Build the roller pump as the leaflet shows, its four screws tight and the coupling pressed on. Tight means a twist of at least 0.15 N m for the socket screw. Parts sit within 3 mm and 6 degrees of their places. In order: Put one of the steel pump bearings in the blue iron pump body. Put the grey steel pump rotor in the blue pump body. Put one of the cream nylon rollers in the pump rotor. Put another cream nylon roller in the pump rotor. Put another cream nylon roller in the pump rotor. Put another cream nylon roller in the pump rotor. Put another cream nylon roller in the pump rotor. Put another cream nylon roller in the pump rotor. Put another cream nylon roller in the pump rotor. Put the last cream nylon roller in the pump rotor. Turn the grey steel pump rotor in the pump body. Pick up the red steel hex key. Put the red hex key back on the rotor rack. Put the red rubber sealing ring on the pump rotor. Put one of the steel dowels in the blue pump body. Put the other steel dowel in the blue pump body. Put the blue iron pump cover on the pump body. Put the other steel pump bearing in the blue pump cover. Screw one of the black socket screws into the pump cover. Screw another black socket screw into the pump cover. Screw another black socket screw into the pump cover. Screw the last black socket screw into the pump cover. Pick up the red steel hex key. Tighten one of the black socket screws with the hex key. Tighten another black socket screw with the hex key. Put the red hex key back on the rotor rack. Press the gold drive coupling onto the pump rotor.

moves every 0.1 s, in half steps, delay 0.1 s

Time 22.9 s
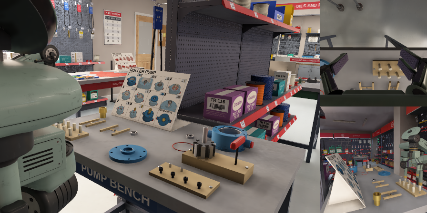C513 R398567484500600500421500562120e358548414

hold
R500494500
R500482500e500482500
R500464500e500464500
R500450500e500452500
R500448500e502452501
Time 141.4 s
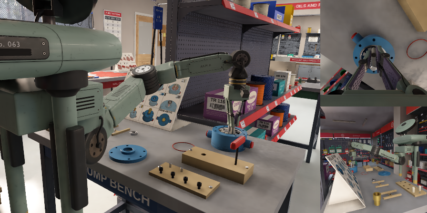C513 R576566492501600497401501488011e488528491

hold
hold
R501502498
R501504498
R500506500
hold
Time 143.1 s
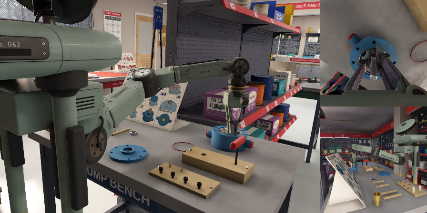C513 R576573492501600497401501488011e487531493

hold
R500500500500500500504
hold
R500500500500500500508
hold
R501502498500500500514
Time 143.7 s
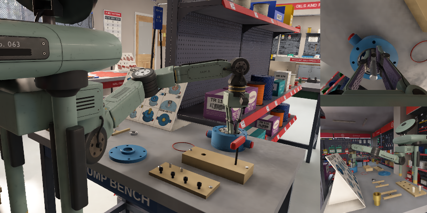C513 R576573492501600497401501488012e487531493

hold
R500500500
R500500500500500500490
hold
R500500500
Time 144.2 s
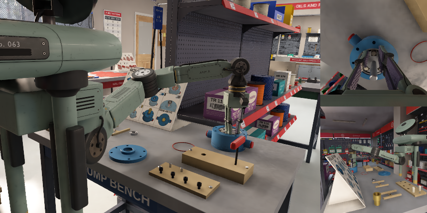C513 R576574492501600498401501488018e487531493

hold
hold
R500500500500500500504
hold
hold
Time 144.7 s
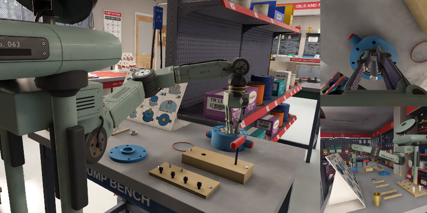C513 R576574492501600498401501488020e487531493

hold
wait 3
R500490500e500488494
R500478500
R500454500
R498436499500500500505
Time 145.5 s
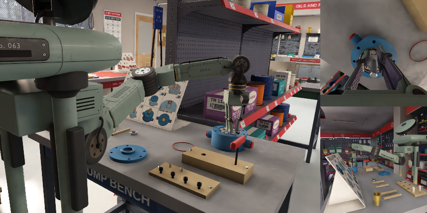C513 R576569492501600497401501488020e487528491

R489418501500502500500
R474416505500504500500e490460485
R442440514500508500496
R412478522500510500500
R394500528500512500500e395494540
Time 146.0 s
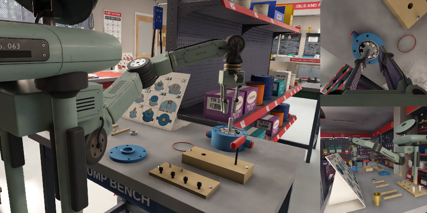C513 R564552495502600498400501493021e478521492

R388508526499514502500
R389510522499514502500
R389514522499512502500e391510523
R391514525499512502500
R394512528499514502500
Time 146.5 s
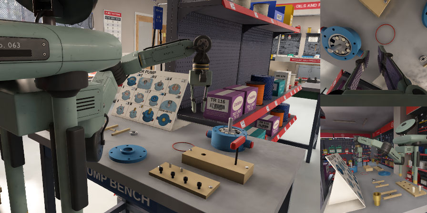C513 R535555501501600498400502505022e449523499

R395510530499514502500e403520503
R393510531499514502504
R391508531499514502500
R387510530500512500500e402526486
R388512528500512500500e396508470
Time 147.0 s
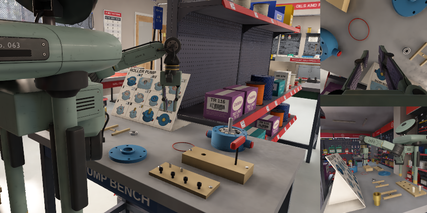C513 R507557509501600499401502517026e423529498

R386514527499514502497e397500460
R389512524499514502500e408506459
R389510524499514502500e411500449
R390508526499512502500e419504447
R390510528501512502500e425500443
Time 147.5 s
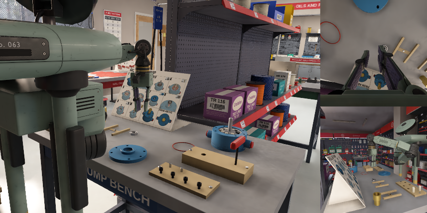C513 R477560516501600499404501529023e397530486

R392512529502514501500e429500442
R392510527500514500500e437504444
R395508526499512502500e446498441
R392510527501512502500e452502444
R394508529501512502500e457498446
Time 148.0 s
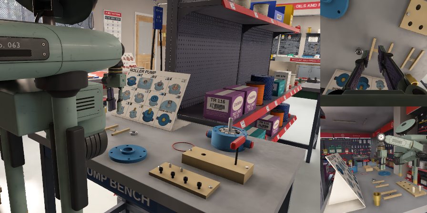C513 R448563524501600500409501541023e381531471

R389508530500514500505e464494446
R389508530500514500500
R392508529501512502500e473514465
R396510528501512502497e480494461
R398510529501514502500e485490464
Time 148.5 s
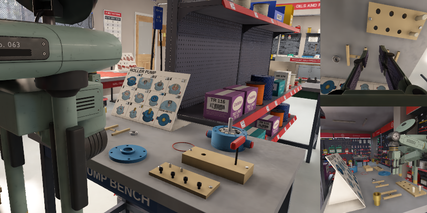C513 R419565532501600500414501551028e373532459

R397508526502514501500
R395510526502512501500e486518483
R400522521501512502500
R411536518501510502500e487520488
R444552513e490506485
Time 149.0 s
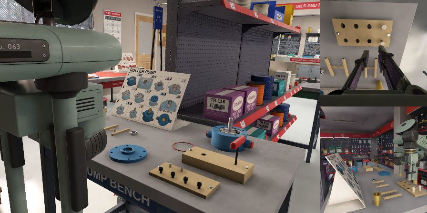C513 R392571538501600500421501561025e369536454

R479560507499502502500e493502488
R498548501
R500532500
R500518500502500501500
R500508500
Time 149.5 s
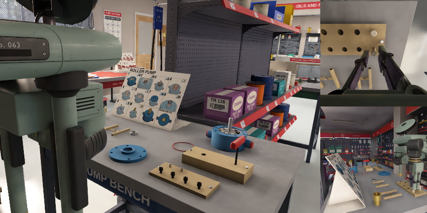C513 R389581538500600500421500562025e367538452

R500504500
R502504501
R502506501
R499504502
hold
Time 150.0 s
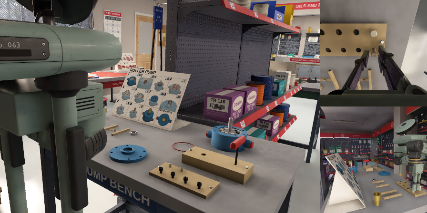C513 R389583539500600500421500562025e367539452

R500500500
hold
hold
R500500500500500500497
hold
R501500498500500500495
